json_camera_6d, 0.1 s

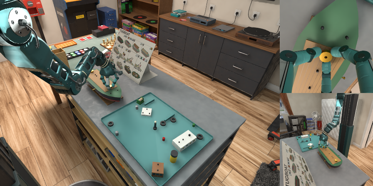R -187 -44 1095, 0 79 61, -86 32 -41, 22, tips 0 -20 151, 16 9 151, -17 10 151. Base. Camera 1586, 0 -78 -63
{"arm": {"position": [-0.187, -0.044, 1.095], "rotation": [0.517, 0.525, -0.676, -0.856, 0.318, -0.408], "gripper": 0.022, "thumb": [0.000, -0.020, 0.151], "index": [0.016, 0.009, 0.151], "middle": [-0.017, 0.010, 0.151]}, "base": [0.000, 0.000, 0.000]}

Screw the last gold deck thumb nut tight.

{"arm": {"position": [-0.187, -0.044, 1.095], "rotation": [0.850, 0.328, -0.413, -0.527, 0.525, -0.668], "gripper": 0.019, "thumb": [0.000, -0.019, 0.151], "index": [0.015, 0.009, 0.150], "middle": [-0.015, 0.009, 0.150]}, "base": [0.000, 0.000, 0.000]}
